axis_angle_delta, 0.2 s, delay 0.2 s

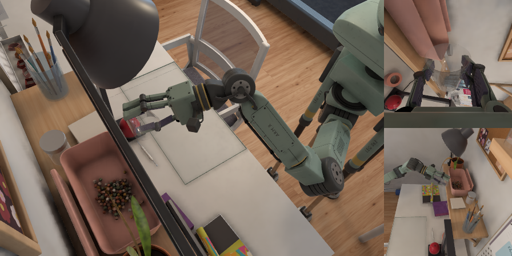R 904 -158 483, 90 -32 -28, 21 -25 95, 60. Camera 1037 247 1086, -32 -44 -84, -84 54 3

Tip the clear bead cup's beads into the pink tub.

position: -9.7 -3.8 -6.2; rotation: 0.91 -0.27 -0.31 31.0; gripper: 4.8
